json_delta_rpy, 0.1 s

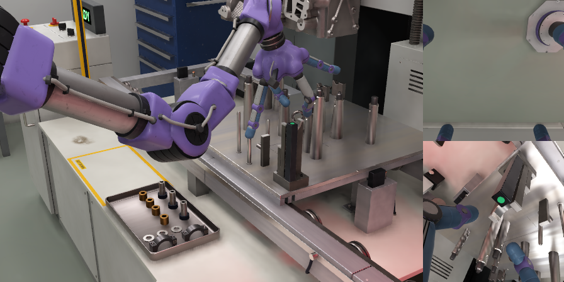R 731 -599 414, 28 -28 -92, 70 72 0, 62, tips 0 -41 179, 143 0 160, 0 41 178, -143 0 160. L 444 406 599, 0 0 -100, 0 -100 0, 195, tips 0 110 179, 110 0 179, 0 -110 179, -110 0 179. Camera -547 -744 888, 88 25 -41, 26 -96 -2

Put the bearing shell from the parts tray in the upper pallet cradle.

{"right": {"position": {"x": -3.8, "y": 4.0, "z": 13.4}}}
